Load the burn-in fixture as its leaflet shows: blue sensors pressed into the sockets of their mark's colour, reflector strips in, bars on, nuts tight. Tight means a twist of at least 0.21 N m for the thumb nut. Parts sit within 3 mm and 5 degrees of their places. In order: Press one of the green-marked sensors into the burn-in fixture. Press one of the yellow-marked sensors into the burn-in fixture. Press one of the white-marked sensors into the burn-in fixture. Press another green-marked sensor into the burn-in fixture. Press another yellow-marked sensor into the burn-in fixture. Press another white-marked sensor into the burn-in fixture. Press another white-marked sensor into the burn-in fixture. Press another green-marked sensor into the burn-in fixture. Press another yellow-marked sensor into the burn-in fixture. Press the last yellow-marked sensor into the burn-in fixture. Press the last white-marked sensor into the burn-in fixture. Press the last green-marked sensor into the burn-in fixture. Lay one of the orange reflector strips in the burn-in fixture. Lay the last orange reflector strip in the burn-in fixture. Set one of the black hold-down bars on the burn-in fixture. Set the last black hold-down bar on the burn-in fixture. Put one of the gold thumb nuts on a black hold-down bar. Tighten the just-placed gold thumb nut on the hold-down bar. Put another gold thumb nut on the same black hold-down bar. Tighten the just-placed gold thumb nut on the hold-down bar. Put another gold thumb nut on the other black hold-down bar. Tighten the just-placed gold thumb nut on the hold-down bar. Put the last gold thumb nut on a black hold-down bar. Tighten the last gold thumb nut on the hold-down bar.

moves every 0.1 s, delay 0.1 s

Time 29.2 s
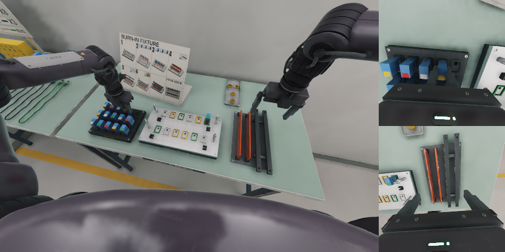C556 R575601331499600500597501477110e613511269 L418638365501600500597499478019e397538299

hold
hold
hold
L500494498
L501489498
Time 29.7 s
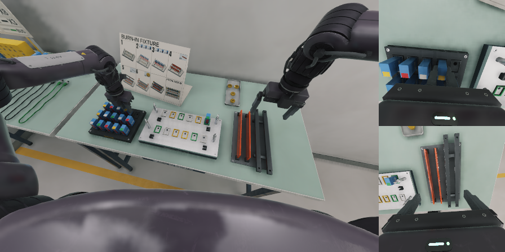C556 R575601331499600500597501477110e613511269 L419637365500600500597499478019e397538299

L501481498
L501475498
L500466499
L502460499
L508457499e506481499
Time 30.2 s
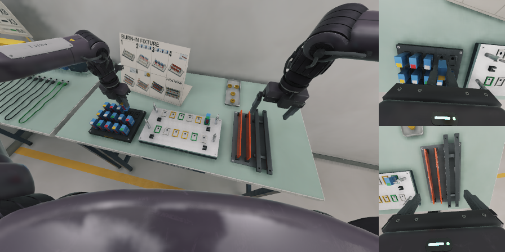C556 R575601331499600500597501477110e613511269 L419624365501600500597499478019e396533297

L515459498500500501500e509479501
L529471494e514480504
L541484491e516485507
L546492491e518493510
L548496493e521492512
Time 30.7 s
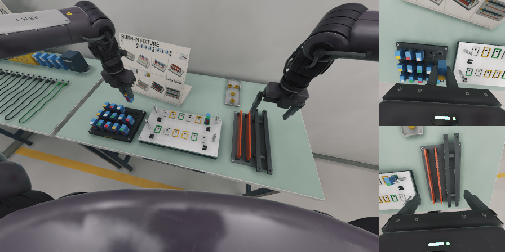C556 R575601331499600500597501477110e612511269 L433608363500600500597500478019e400523297

L548499492e524491512
L548499491e525493512
L548499491
L547498491
L547500491
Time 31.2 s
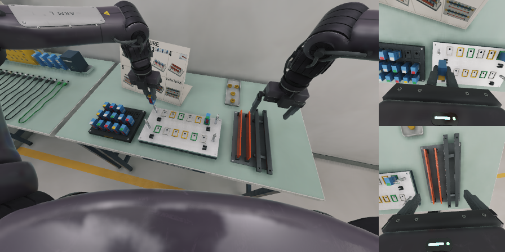C556 R575601331499600500597501477110e612511269 L460607359499600500597501478019e412519303

L547500492
L547500492e533500511
L547500492e536498509
L547499491e539494506
L546499491e539495504
